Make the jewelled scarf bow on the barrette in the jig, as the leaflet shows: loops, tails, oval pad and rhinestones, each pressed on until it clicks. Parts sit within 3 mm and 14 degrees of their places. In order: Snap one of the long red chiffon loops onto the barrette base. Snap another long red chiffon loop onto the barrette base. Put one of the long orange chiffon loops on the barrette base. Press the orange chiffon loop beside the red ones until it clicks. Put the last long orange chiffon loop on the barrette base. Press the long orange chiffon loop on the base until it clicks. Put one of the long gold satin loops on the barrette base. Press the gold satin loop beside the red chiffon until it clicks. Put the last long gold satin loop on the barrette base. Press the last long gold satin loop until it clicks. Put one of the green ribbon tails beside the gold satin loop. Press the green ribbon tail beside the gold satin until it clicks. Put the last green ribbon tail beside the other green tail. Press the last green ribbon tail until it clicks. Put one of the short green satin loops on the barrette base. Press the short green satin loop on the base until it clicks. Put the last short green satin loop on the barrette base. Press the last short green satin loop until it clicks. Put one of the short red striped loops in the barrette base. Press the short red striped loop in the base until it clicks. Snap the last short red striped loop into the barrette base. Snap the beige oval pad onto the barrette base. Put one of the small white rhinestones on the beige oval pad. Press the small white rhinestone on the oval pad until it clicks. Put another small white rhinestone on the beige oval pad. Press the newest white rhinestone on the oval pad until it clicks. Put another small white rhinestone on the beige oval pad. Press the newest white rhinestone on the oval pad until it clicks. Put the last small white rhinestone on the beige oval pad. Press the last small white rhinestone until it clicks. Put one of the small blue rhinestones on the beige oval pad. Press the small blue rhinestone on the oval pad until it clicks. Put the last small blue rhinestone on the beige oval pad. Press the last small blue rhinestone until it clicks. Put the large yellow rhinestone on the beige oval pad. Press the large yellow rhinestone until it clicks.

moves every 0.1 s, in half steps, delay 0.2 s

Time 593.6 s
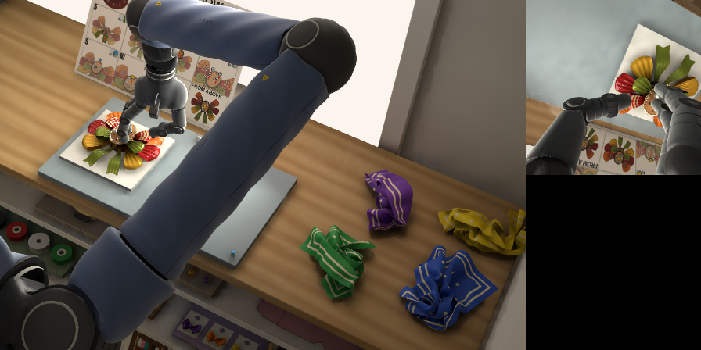C547 R477830591499600500401499516041t500516658i515579679m485580678e543704513

R498500498
hold
hold
hold
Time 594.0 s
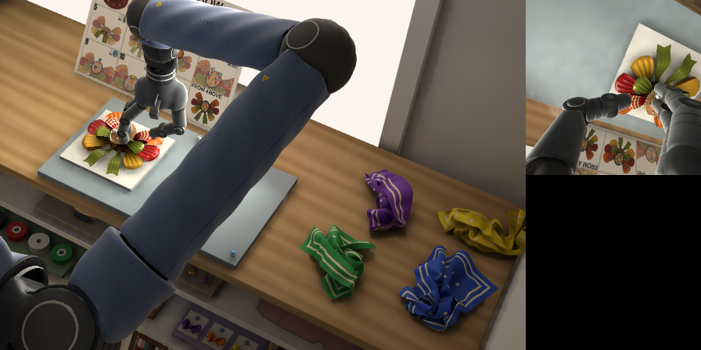C547 R477830591499600500401499516042t500516658i515580679m485580678e543704513

hold
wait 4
Ri500504500m500496499
Rm500497499
hold
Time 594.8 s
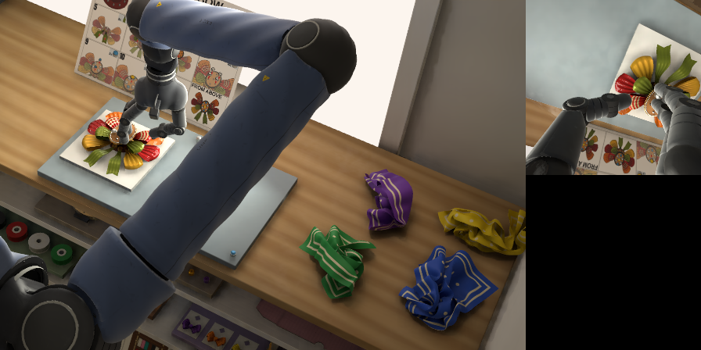C547 R477830591499600500401499516042t500516658i515580679m485580678e543704513

Ri500501500m500497499
Ri500499500m500497500
Ri500498500
Rm500501501
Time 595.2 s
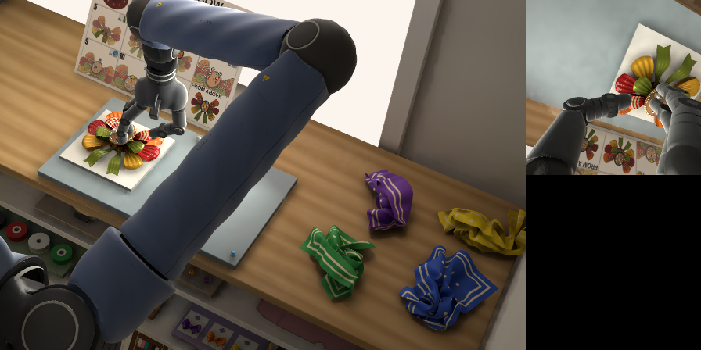C547 R477830591499600500401499516041t500516658i515584679m485575677e543704513

Rm500502501
hold
Ri500501499m500501500
Rm500501500
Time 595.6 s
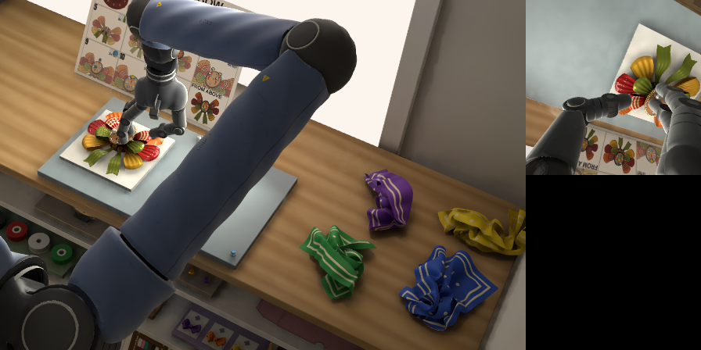C547 R477830591499600500401499516040t500516657i515582679m485576678e543704513

Rm500502500
Rm500501500
hold
Rm500500499
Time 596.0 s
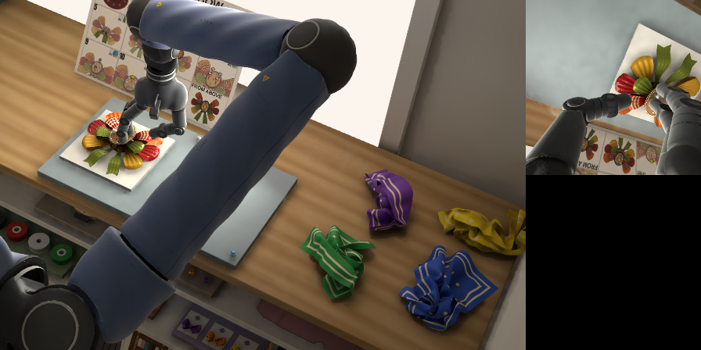C547 R477830591499600500401499516041t500516657i515582678m485577678e543704513

Ri500501501m500496499
hold
Ri500502501
Ri500504500m500500501
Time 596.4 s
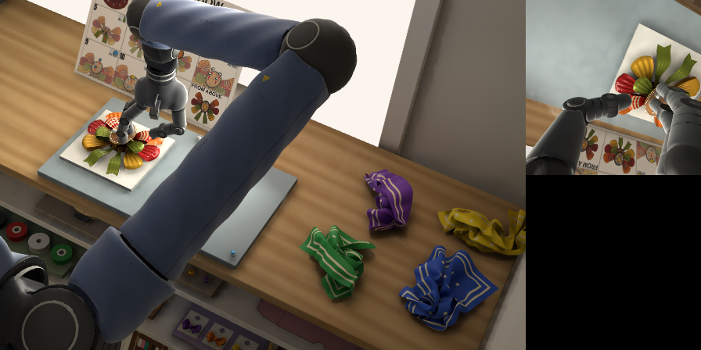C547 R477830591499600500401499516041t500516658i515584678m485575678e543704513

Ri500504500m500501501
hold
Ri500501500
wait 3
R498494498
R498490498
R496488499
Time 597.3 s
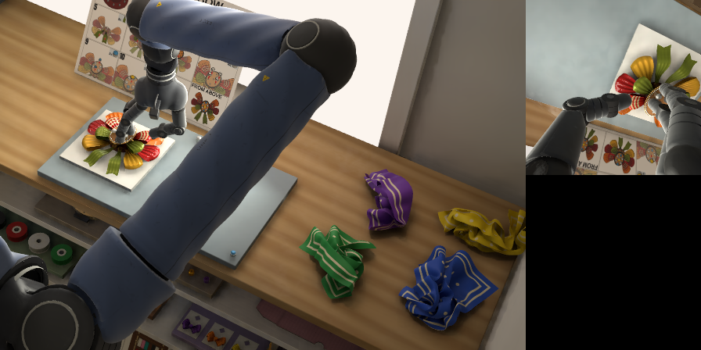C547 R477830591499600500401499516043t500516658i515588679m485574678e543704513

R495486497
R492486493
R491488488
R491492486
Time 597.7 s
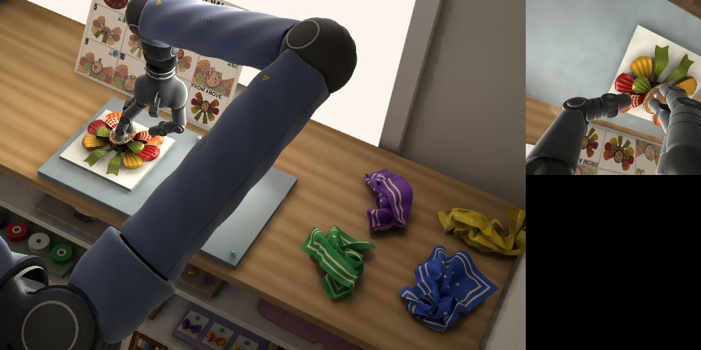C547 R477828591499600500401499516043t500516658i515588679m485574678e543702512

R489494486
R492496490
R494498493
hold
